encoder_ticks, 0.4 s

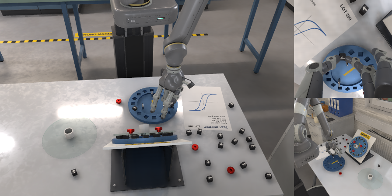R joints -45 54 -26 135 111 24 -41, 391 99 798, 7 0 -100, 58 -81 4, 12, tips 0 -20 175, 30 94 176, 0 16 178, -30 95 176. Torso joints 860. Base. Camera 1176 -184 1600, -71 15 -69, 20 98 1
1541,2662,1757,3588,3314,2324,1584,12,0,-20,175,30,94,176,0,16,178,-30,95,176,860,0,0,2048

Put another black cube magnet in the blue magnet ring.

1533,2685,1753,3579,3331,2339,1570,0,0,-9,171,30,94,176,0,0,171,-30,95,176,860,0,0,2048
